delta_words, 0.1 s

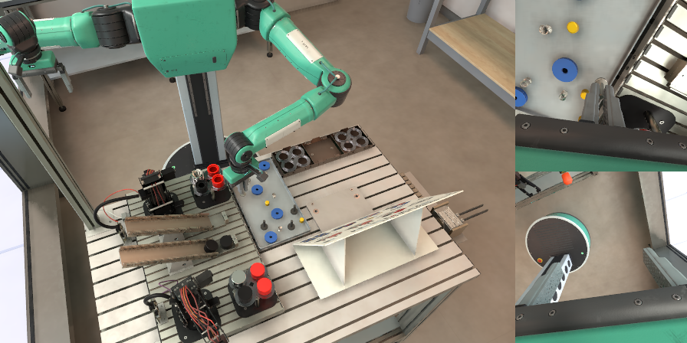R -644 757 922, -1 100 1, -98 -1 -21, 110. L -66 1055 762, 0 100 0, -78 0 -62, 7. Base. Camera 1926, -1 78 62, 100 1 0

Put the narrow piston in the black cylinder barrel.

R right 0 L left 13 up 47 near 1 close 7 B500500500
